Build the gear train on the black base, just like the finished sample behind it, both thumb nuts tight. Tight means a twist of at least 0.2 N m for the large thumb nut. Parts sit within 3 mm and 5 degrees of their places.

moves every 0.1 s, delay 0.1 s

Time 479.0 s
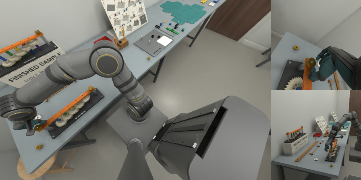C564 R386616255501600500404501472017t511518591i514559591m505536562e480550296

R513499480e507495492
R523500493t504503499
R517500509
R505500519t501501499
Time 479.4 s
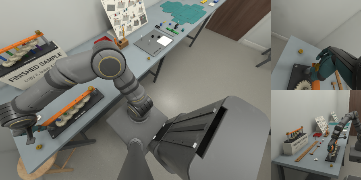C564 R391615251500600500404500472016t515520591i514560591m505536562e483548294

R498501525t499500500
R497500530
R487500522i499497499
R477500507i500495499
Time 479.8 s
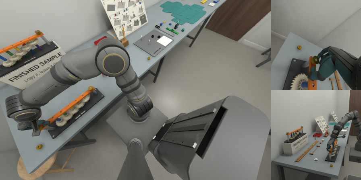C563 R391614263500600500404500473017t514520591i514562592m505536562e486547301

R482500492i500495499
R496501484i500499500
R504500477
R504500474
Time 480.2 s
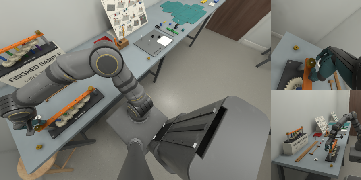C564 R386616255501600500404501472017t511518591i514558591m505536562e480550296

R514499480t504501500
R523500493t505503499
R517500509
R504500519t501501499
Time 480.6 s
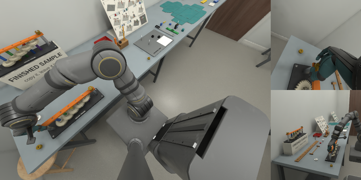C564 R391616251500600500404500472015t515520591i514559591m505536562e484548293

R497501525t499500500
R496501530
R488500522
R478500507
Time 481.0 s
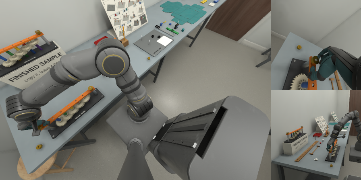C563 R390614263500600500404500473017t514520591i514561592m505536562e486547300

R483500492i500497500
R496501484i500499500
R504500477
R504499473
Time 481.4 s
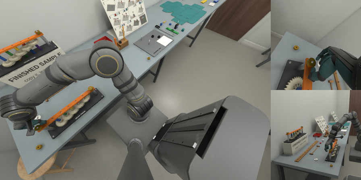C564 R386616255501600500404501472016t511519591i514559591m505536562e480550295

R513499480t504501499i500501500
R523500493e522490494
R517500509t503503498
R505500519t500501500
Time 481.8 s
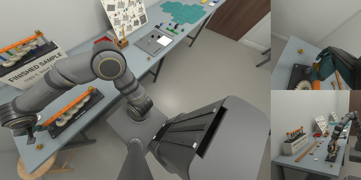C564 R391616251500600500404500472016t515519590i514560592m505536562e484548293

R497501525
R496501530
R487500522i499497499
R477500508i500495499
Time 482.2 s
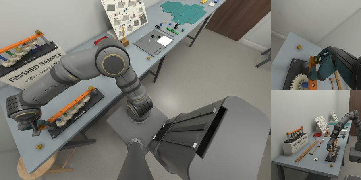C563 R390614263500600500404500473017t514520590i514562592m505536562e485547301

R483500492
R497501483i500499500
R504500477
R504499473t501500500i500501500
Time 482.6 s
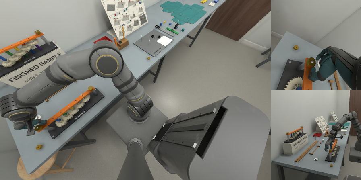C564 R386616255501600500404501472016t512519590i514559591m505536562e479550296

R513499480t504501500
R523500493
R517500508t503503498
R504500517t500501499
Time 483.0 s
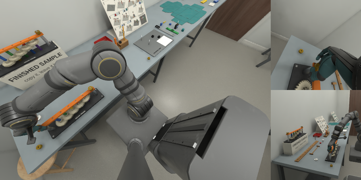C564 R391616251500600500404500472016t515519591i514559591m505536562e484547292

R491501515
R488501511
R492501508
Ri499499500
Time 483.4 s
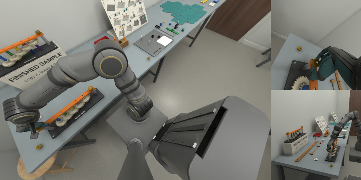C563 R389615259500600500404500473016t514520590i514560591m505536562e483547299

Ri500499500
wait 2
Rt500504500i500495500
hold
Rt500504500
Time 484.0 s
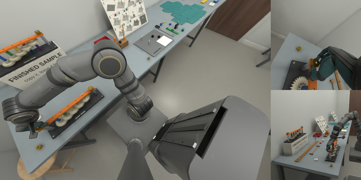C563 R389615259500600500404500473013t514521590i514557591m505536562e483547299

Rt500499500i500499500
Rt500506498i501493497m500500499
Rt501513495i503486493m500500497
Rt502518491i504482489
Rt502518492m500500497
R500499501500504500500t502519491i503481489m500500497
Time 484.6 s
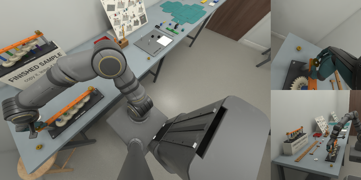C564 R388616254500600500404500472010t514523590i514555591m505537559e482549294

R500499501500511500500i504481489
R500500501500518500500m500500497
R501500500500523500500
R501500501500526500500
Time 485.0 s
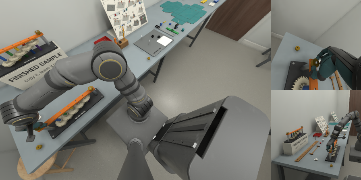C563 R389615259501600500401501487010t513523590i515555592m505537556e484546294

R501500501500527500500m500500498
R501499502500527501500
R500498502500527501500
R501498502500526501500t505518491i503483490m500501498
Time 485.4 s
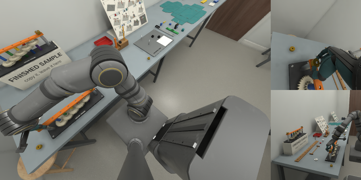C563 R389615259501600500401501515008t512524590i515554591m506537554e484545289

R501498502500526501500
R501498502500526501500
R501498502500527501500
R501498501500527500500
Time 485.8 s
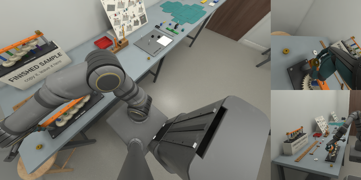C563 R389615259500600500409500541009t512524590i516554591m505538553e481546287

R501498501500527500500
R501499501500527500500
R501499502500527500500
R501499502500524500500
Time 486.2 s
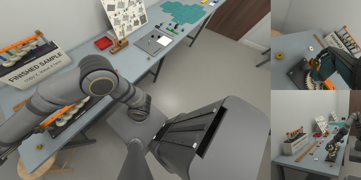C563 R389615259500600499424500565009t512524590i516554591m505538553e476549284

R501499502500519500500
R501499502500514500500
R501499502500511500500t507518490
R501499502500510500500
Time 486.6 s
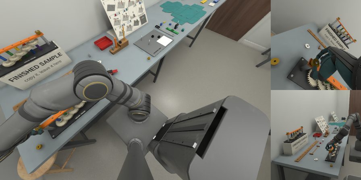C563 R389615259500600499436500577009t511524590i516554591m505538553e473550283

R501499502500509500500
R501498502500509500500
R501498502500509500500
R501499502500509500500t508518490
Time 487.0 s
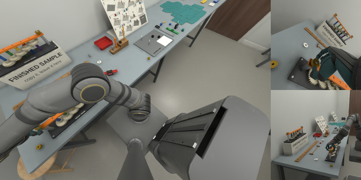C563 R389615259500600500444500583009t511525590i516554591m505538553e471552282

R501499502500509500500
R501499502500509500500
R501499502500510500500
R501499502500510500500
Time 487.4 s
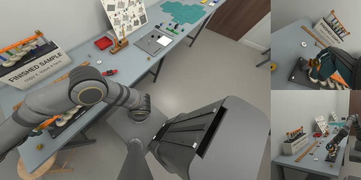C563 R390615259500600500452500588009t511525590i516554591m505538553e469553280

R501499502500510500500t509518490
R501499502500509500500
R501499502500509500500
R500499501500500500500
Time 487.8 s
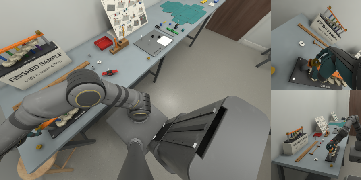C563 R390615259500600500460500592009t512524590i516554591m505538553e467555279

hold
hold
hold
hold
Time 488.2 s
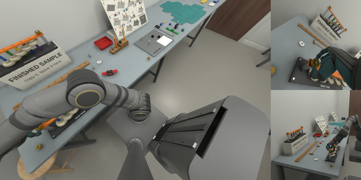C563 R389615259500600500458500591009t512524590i516554591m505538553e468554279

Rt508516492i502485492
Rt504507497i500493497
Rt499500500i498500500
Rt499499500i495502500
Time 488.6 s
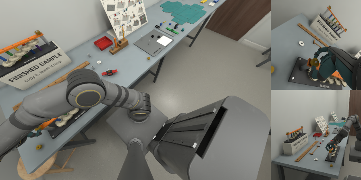C563 R389615259499600500458499591010t512524590i518555592m505538553e467554279

Rt499498500i498501500
Rt501497499i499502499
Rt501495501i499504500
R501500501t502491501i499508500m500499504
Rt502492500i498507500m500498506
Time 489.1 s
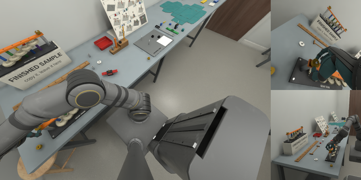C563 R389615259500600500458500591018t512518591i516560592m505537553e467554279

Rt502497500i498504500m500499506
R500499501m500500505
R500490501t500501500m500501504
R500479501
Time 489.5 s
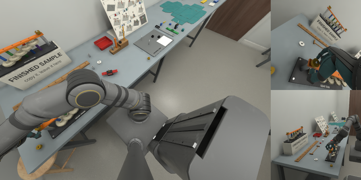C563 R389614259500600500458500591023t513515591i514564591m505536560e468554279

R501464501
R501453501m500500501
R501445501
R500443501
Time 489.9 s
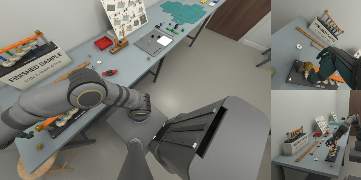C563 R389602259499600500458500591023t513515591i514564592m505537562e469553279

R501448501
R501457501
R501471501
hold
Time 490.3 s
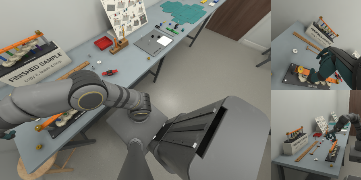C563 R390588259500600500458500591023t513515591i514564592m505537562e469553277

R500493502
hold
hold
hold
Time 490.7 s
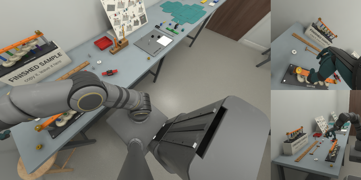C563 R390586259500600500458500591023t513515591i514564592m505537562e469553277

hold
hold
hold
hold
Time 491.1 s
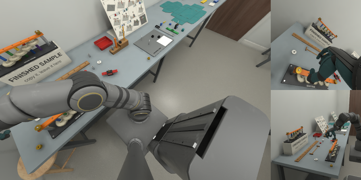C563 R390586259500600500458500591023t513515591i514564592m505537562e469553277

hold
hold
hold
hold
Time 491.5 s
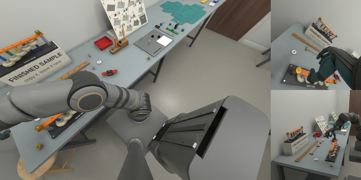C563 R390586259500600500458500591023t513515591i514564592m505537562e469553277

done
